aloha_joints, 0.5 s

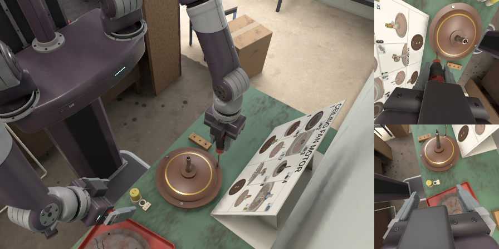R joints 21 20 47 96 54 43 -155, 373 -179 205, 4 57 -82, 100 -7 0, 94. L joints -9 32 32 83 1 32 -77, 476 121 197, 1 -1 -100, -100 -8 -1, 34. Torso joints 853. Base. Camera 679 -282 865, -38 47 -80, 78 63 0
[-0.156, 0.563, 0.554, 1.450, 0.015, 0.567, -1.351, 0.36, 0.369, 0.341, 0.823, 1.678, 0.936, 0.751, -2.713, 1.00, 0.853, 0.000, 0.000, 0.000]

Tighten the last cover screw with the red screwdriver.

[-0.160, 0.571, 0.563, 1.452, -0.002, 0.552, -1.534, 0.25, 0.368, 0.342, 0.821, 1.678, 0.934, 0.752, -2.710, 1.00, 0.852, 0.000, 0.000, 0.000]
